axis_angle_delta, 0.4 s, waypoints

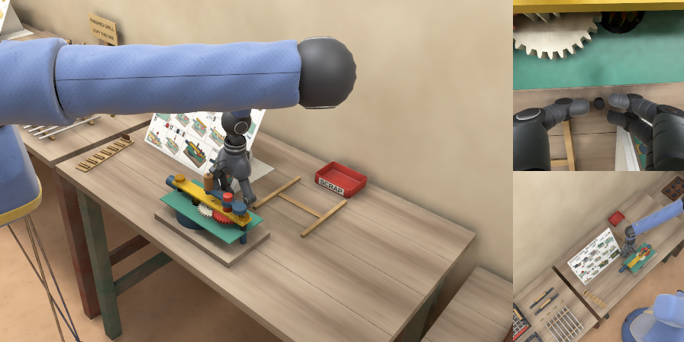R 648 -196 14, 0 4 -100, -5 100 4, 27, tips 0 -25 159, 15 24 160, -15 24 160. Base. Camera -59 -1086 889, 55 62 -56, 76 -65 4

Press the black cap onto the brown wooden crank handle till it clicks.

position: 0.0 0.0 -0.3; gripper: 2.7; thumb: 0.0 0.0 0.0; index: 0.0 0.0 0.0; middle: 0.0 0.0 -0.1
base: 0.0 0.0 0.0
